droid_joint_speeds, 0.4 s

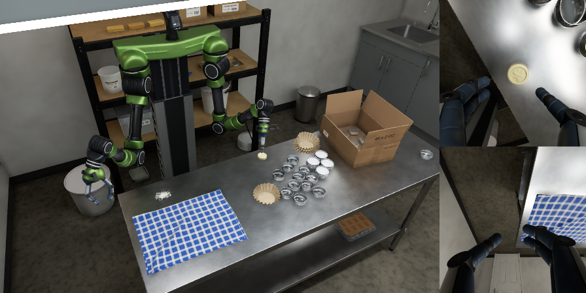R joints 37 24 121 -12 -100 -134, 518 -525 193, 42 7 -91, -17 99 0, 34, tips 0 -26 145, 12 25 147, -12 25 147. L joints 37 -1 136 39 -112 135, 378 366 82, -1 1 -100, 87 -50 -1, 76, tips 0 47 145, 12 -46 147, -12 -46 147. Torso joints 625. Camera 1586 -471 1241, -70 33 -63, 43 90 0

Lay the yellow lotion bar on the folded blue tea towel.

[0.00, 0.00, 0.00, 0.00, 0.00, 0.00, 0.73, 0.000, 0.000, 0.000, 0.000, 0.000, 0.000, 0.000, 0.000, 0.000, -0.04, -0.12, -0.22, -0.08, 0.29, -0.19, 0.39, 0.000, 0.000, 0.000, 0.000, 0.000, 0.000, 0.000, 0.000, 0.000, 0.000]
